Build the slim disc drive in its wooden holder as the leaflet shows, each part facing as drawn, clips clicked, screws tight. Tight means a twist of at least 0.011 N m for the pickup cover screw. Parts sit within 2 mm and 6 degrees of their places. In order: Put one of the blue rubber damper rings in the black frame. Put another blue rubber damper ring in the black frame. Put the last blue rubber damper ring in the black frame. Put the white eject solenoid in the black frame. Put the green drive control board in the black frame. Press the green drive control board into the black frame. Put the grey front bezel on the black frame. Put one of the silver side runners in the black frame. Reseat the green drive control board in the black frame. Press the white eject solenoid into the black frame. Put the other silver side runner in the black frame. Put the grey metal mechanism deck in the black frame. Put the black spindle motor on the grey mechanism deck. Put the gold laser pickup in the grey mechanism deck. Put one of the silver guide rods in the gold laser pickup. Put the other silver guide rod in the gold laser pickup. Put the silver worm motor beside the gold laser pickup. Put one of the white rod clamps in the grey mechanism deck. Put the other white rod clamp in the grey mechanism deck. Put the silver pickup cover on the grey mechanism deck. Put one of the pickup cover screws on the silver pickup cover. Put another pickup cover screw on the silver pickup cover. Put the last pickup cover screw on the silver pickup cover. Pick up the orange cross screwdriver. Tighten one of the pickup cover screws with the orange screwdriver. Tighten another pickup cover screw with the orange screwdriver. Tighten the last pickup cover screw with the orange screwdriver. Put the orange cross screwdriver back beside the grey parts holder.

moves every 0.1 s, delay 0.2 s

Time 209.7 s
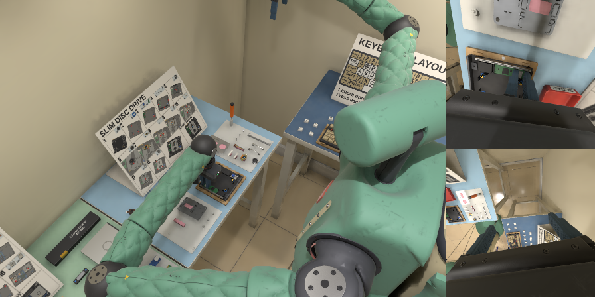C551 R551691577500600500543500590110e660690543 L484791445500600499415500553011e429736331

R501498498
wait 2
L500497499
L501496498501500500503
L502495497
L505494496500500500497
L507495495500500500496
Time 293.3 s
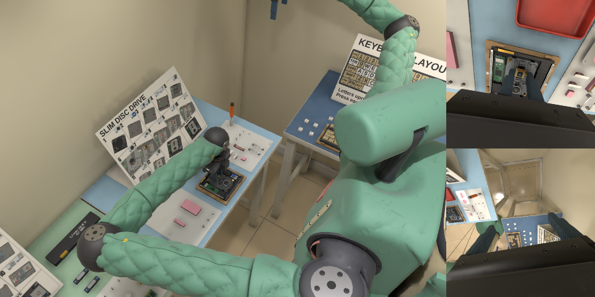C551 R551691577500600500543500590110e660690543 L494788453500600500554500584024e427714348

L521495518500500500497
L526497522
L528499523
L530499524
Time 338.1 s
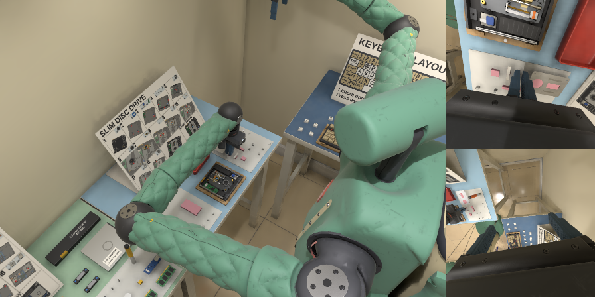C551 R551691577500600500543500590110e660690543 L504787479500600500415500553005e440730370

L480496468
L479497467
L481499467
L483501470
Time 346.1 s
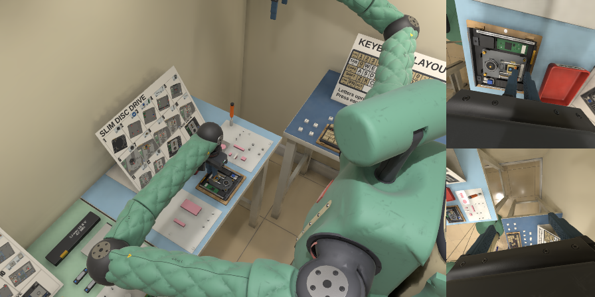C551 R551691577500600500543500590110e660690543 L489786455502600500418501557013e429729344

hold
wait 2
L503497502500505500505
L506496505500511500500
L508496507500515501500
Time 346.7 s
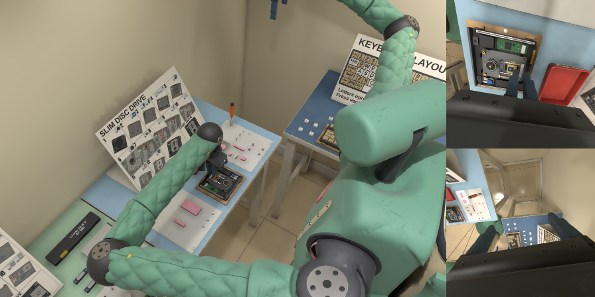C551 R551691577500600500543500590110e660690543 L490786456502600500419502559011e429729344

L509497508500516501504
L509497508500516500500
L509498508500517500500
L508498508501517500500
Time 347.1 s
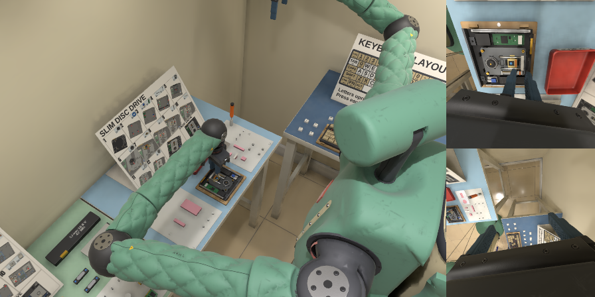C551 R551691577500600500543500590110e660690543 L493786460501600499434501575018e430726350

L508498508501517500505
L508498508500517500500
L509499508500517500500
L510499509500517500500
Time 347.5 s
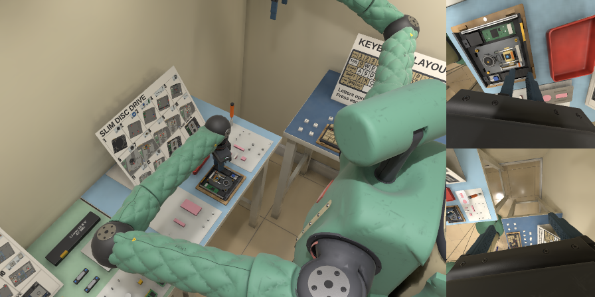C551 R551691577500600500543500590110e660690543 L496785463501600499455501589023e432724355

L509499508501517500505
L509498509501517500500
L508499508500516500500
L509499509500517500500
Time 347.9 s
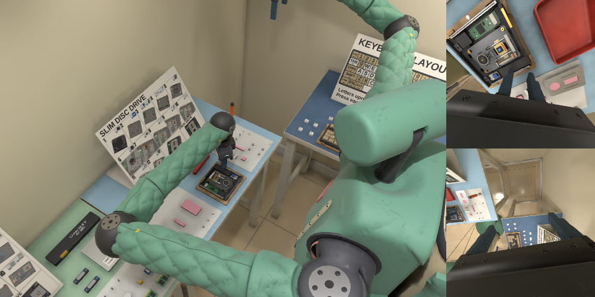C551 R551691577500600500543500590110e660690543 L500786467500600500478500598028e433722360

L509499509500517500505
L509498509501517500500
L508498508501516500500
L508499507500516500500
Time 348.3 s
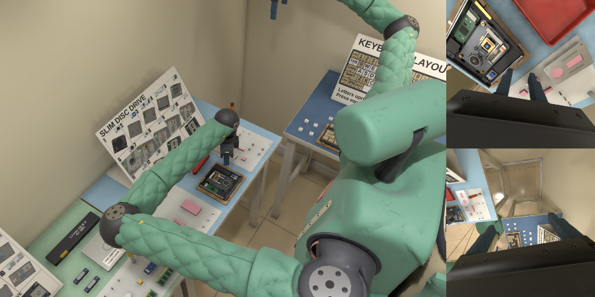C551 R551691577500600500543500590110e660690543 L503786472500600499503501600033e435720366

L509499508500517500505
L509499508501517500500
L508499508501516500500
L508500508500516500500
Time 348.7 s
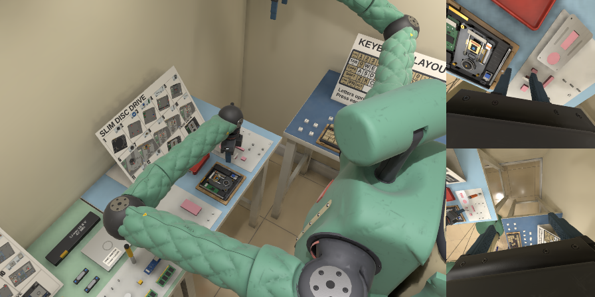C551 R551691577500600500543500590110e660690543 L507786476500600500527500596038e437718371

L507501508500516500500
L506503506500513500500
L505504504501510500505
L504504502501507500500
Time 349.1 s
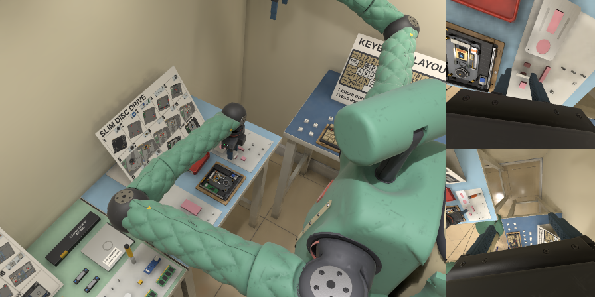C551 R551691577500600500543500590110e660690543 L509787479500600500547500588038e439717375

L502502501
L501500500500501500500
L501499499500501500497
hold
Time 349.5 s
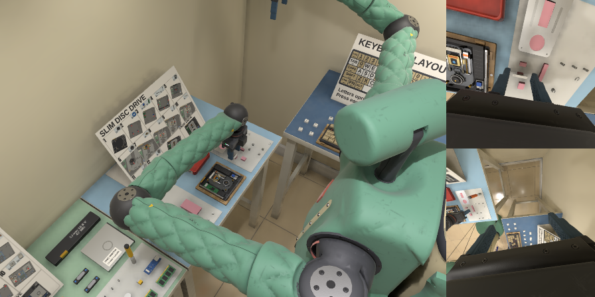C551 R551691577500600500543500590110e660690543 L510789480500600500553500585043e440717376

hold
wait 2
L500500499
L499501499
L499502499500500501503
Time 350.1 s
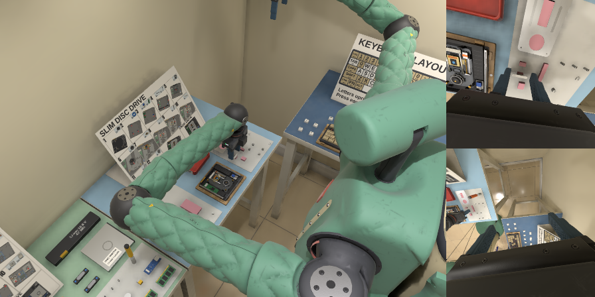C551 R551691577500600500543500590110e660690543 L510789480500600500554500584040e440717376

L500501499
L501500499
L501499499500500500496
L500499499500500500494
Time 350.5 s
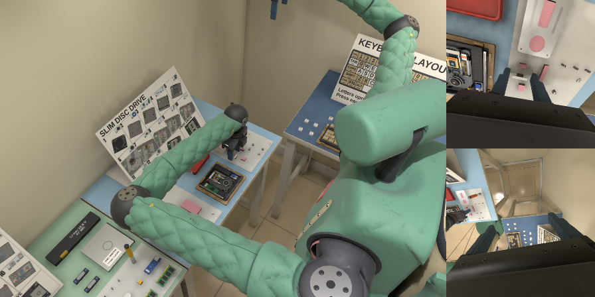C551 R551691577500600500543500590110e660690543 L510790480500600500554500584043e440718376

L500499499
hold
hold
hold
hold
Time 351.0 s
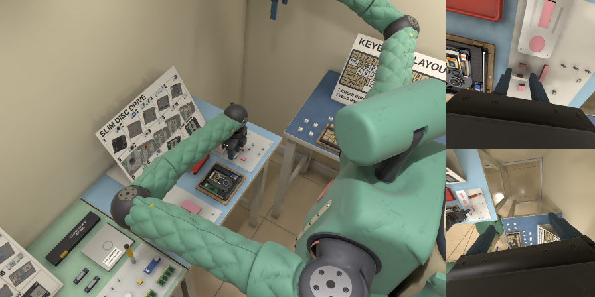C551 R551691577500600500543500590110e660690543 L510790481500600500554500584037e440718377

L501499499500500500494
hold
L501499498500500500496
hold
L500498499501500500495
L500498499
hold
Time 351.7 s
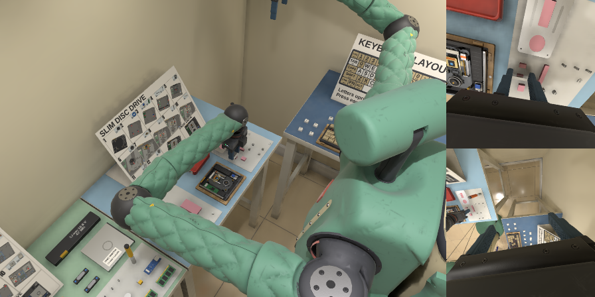C551 R551691577500600500543500590110e660690543 L510790480500600500554500584032e440718376

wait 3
L500497499
L499495498
L498492495
L496489490
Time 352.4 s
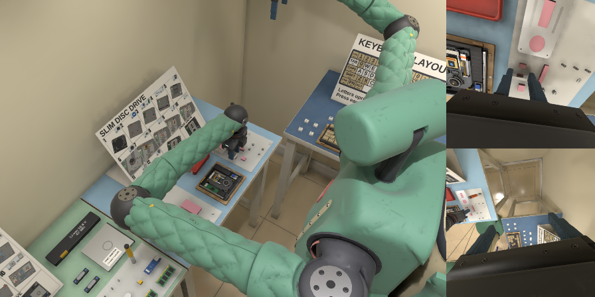C551 R551691577500600500543500590110e660690543 L510790481500600500554500584032e440718376

L493489482
L490490475
L487494469
L485497466
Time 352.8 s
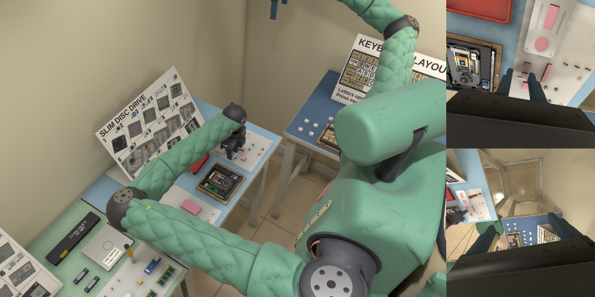C551 R551691577500600500543500590110e660690543 L508786475500600501554500584032e436715370

L484498464
L484499464e488503468
L485501467
L488504473
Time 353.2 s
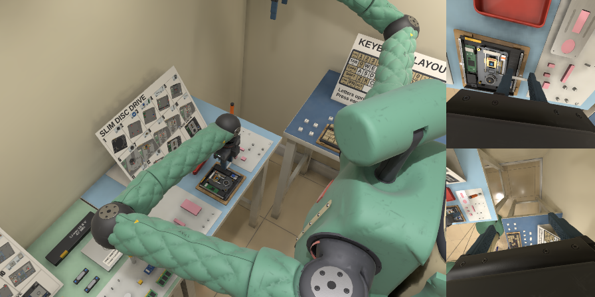C551 R551691577500600500543500590110e660690543 L501785462500600501554499584032e430714356

L491505480
L494505488
L497504494
L500503497
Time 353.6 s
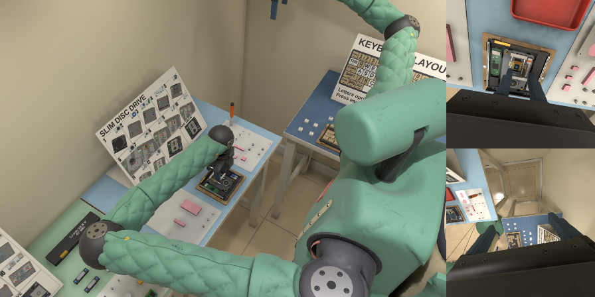C551 R551691577500600500543500590110e660690543 L496787452500600501554500584032e427715347

hold
hold
L500498499
hold
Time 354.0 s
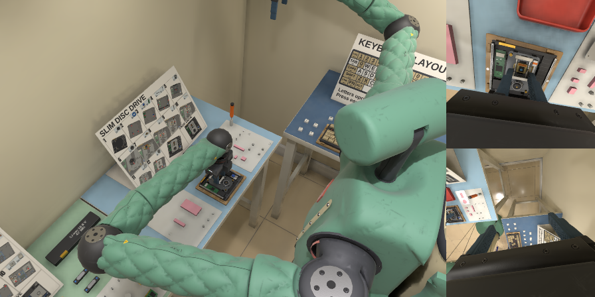C551 R551691577500600500543500590110e660690543 L496789451500600500554500584032e427716346

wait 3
L502498498500501500500
L502499498
L501500498
hold
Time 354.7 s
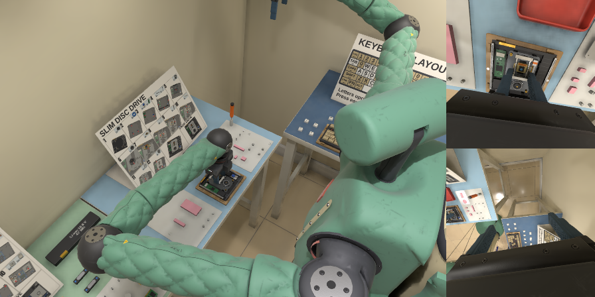C551 R551691577500600500543500590110e660690543 L496789451500600500554500584032e427715346

L501500498
hold
hold
hold
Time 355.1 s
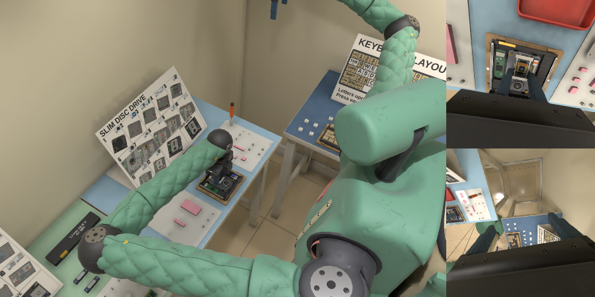C551 R551691577500600500543500590110e660690543 L496789450500600500554500584032e427716346

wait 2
L501500499
hold
L500500499
L500500498
L501501498
L501502498
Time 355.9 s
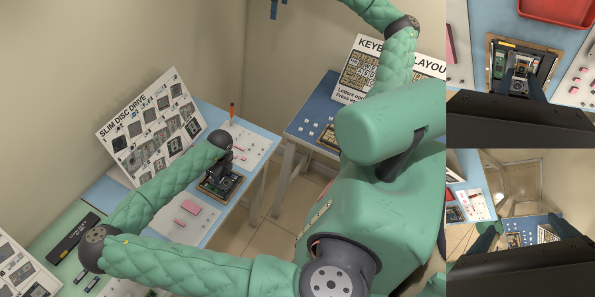C551 R551691577500600500543500590110e660690543 L496790450500600500554500584032e427716346

L501503498
hold
L501503498
hold
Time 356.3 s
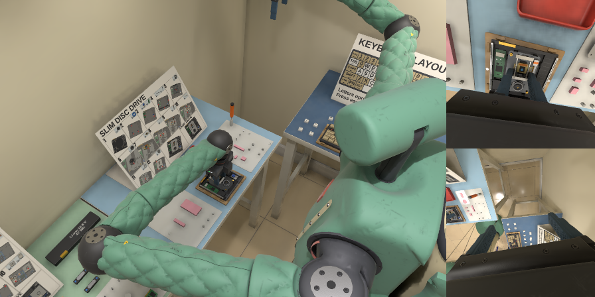C551 R551691577500600500543500590110e660690543 L496790450500600501554499584032e427716346

hold
L500502498
L500501498
L501500498
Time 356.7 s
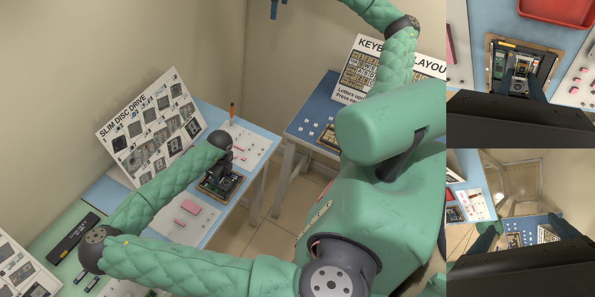C551 R551691577500600500543500590110e660690543 L496790450500600501554499584032e427716346

L501499498
L501498498
L501497498
hold
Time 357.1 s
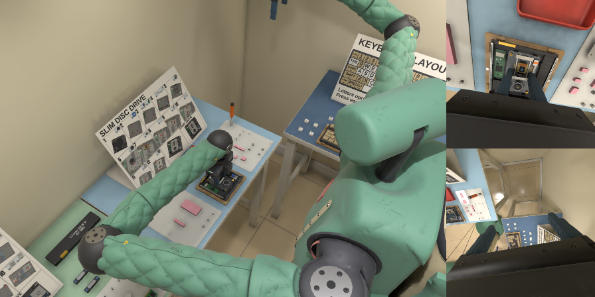C551 R551691577500600500543500590110e660690543 L496790450500600501554500584032e427716346

L501497498
hold
hold
hold
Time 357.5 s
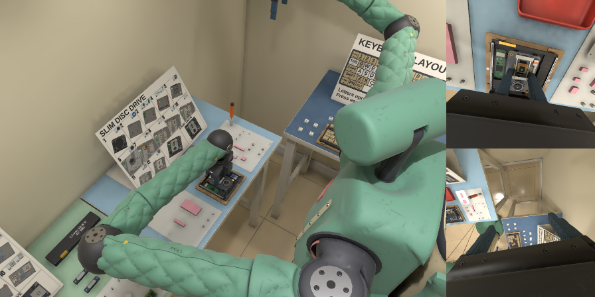C551 R551691577500600500543500590110e660690543 L496789450500600501554500584032e427716346

L501499499500499500507
L501500499
hold
L501499499500500500514
L501499499500500500504
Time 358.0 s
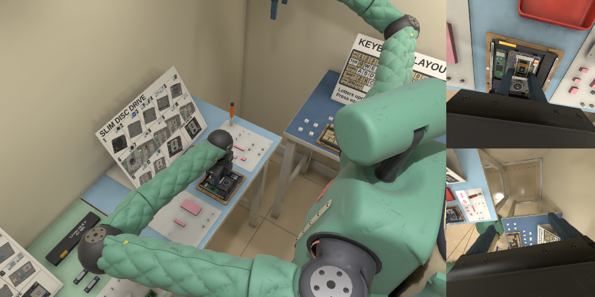C551 R551691577500600500543500590110e660690543 L496790450499600500554500584032e427716346

L500499499500500500497
hold
hold
L500498498500500500497
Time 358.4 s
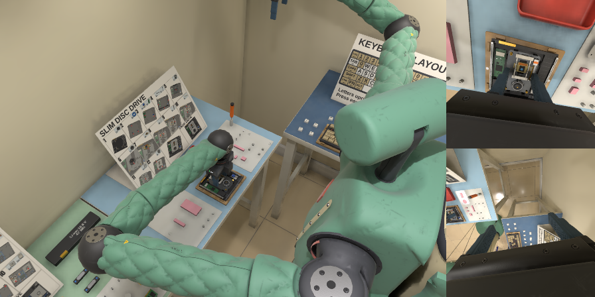C551 R551691577500600500543500590110e660690543 L497790450500600500554500584041e427716346

hold
L501499499500500500496
L501499499
hold
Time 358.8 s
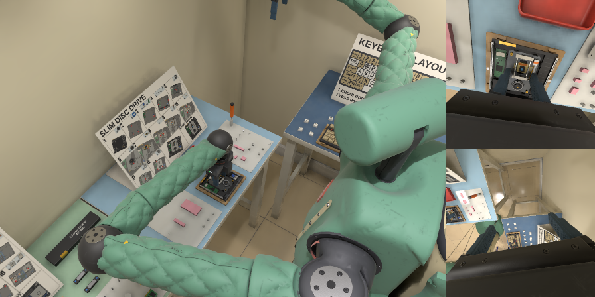C551 R551691577500600500543500590110e660690543 L496790450500600500554500584036e427716346

hold
hold
L500497499
L500495500500500500505
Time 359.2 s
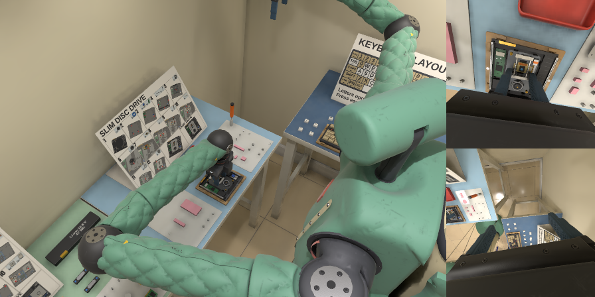C551 R551691577500600500543500590110e660690543 L497790450500600500554500584036e427716346

L501492502
L502490504
L502492503501500500497
hold
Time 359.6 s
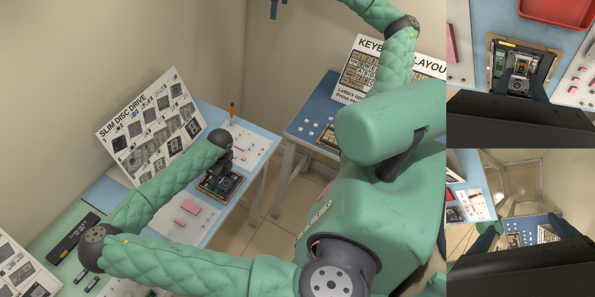C551 R551691577500600500543500590110e660690543 L497788451500600500554500584041e427715348

hold
hold
hold
hold
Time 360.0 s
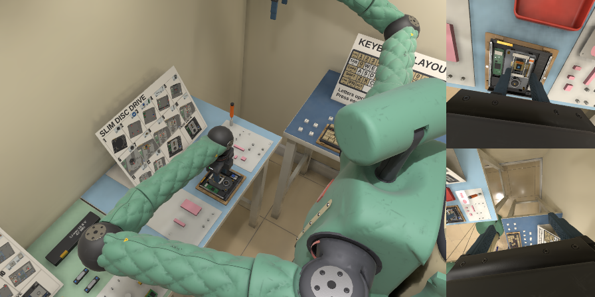C551 R551691577500600500543500590110e660690543 L497787452500600501554500584038e427714347

L504495510500500500506
L508492521500500500514
L511492531
L510495535500500500506
L506496537
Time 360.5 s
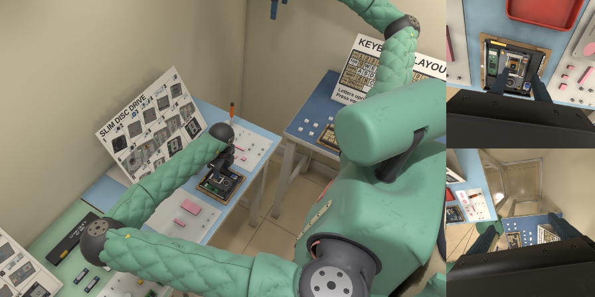C551 R551691577500600500543500590110e660690543 L499785458500600500554500584052e429714355

L501497538500499500505
L494499536
L491501536500500500504
L489502536
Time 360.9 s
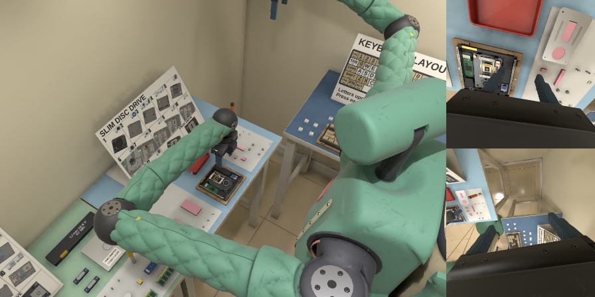C551 R551691577500600500543500590110e660690543 L500784474500600500553500585063e435714368

L489502534
L491504529
L494506522
L495507514
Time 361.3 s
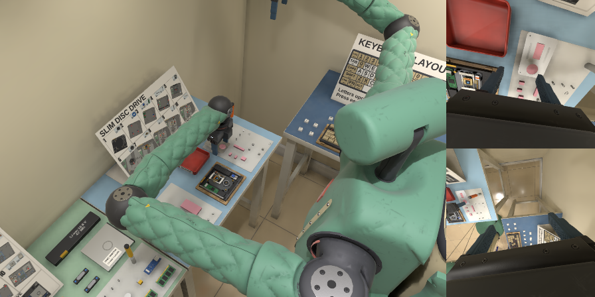C551 R551691577500600500543500590110e660690543 L495786489500600499553501585067e440714377

L496507508501500500505
L498505504
L499503502
hold
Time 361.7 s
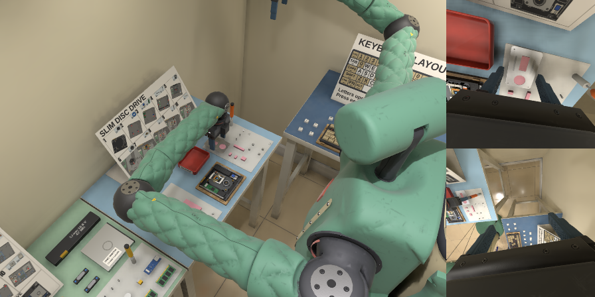C551 R551691577500600500543500590110e660690543 L494789495501600500553500585072e442716380

hold
hold
hold
L500498499500500501503
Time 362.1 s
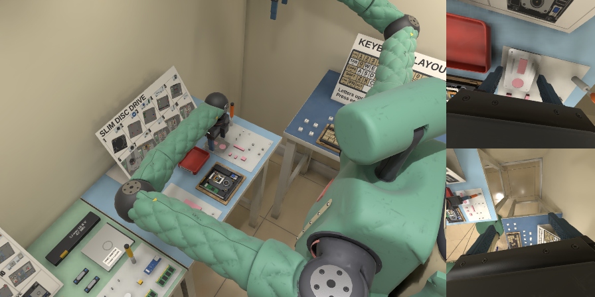C551 R551691577500600500543500590110e660690543 L493790495500600500553500585072e442716380

L500499499
L500501499
L500502499501500500496
L501502499
L501501498
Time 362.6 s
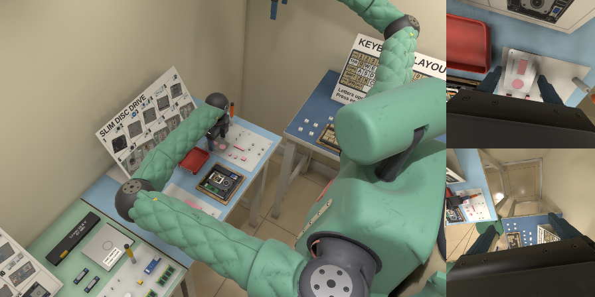C551 R551691577500600500543500590110e660690543 L493791496500600500553500585075e443716381

L501500498500500500496
hold
L501499499500500500496
hold
